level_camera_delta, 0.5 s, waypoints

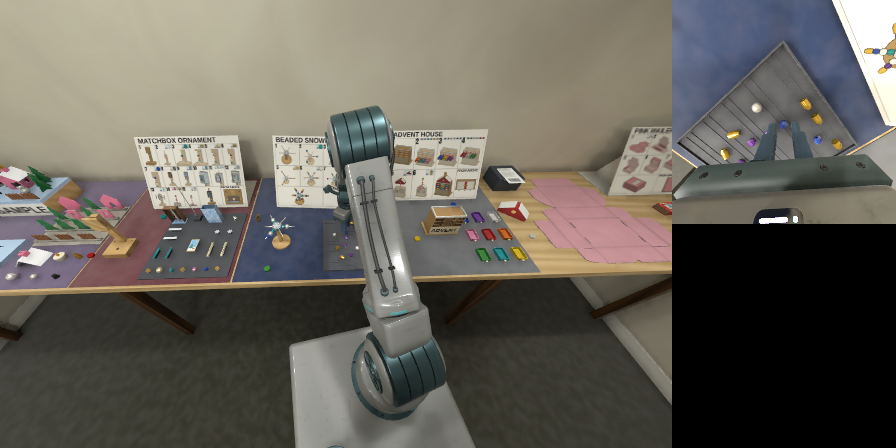R 39 667 581, 0 100 0, 53 -1 85, 21. Base. Camera 712, 0 75 66, 100 0 0

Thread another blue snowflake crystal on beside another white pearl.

R498526500500499500500 B500500500
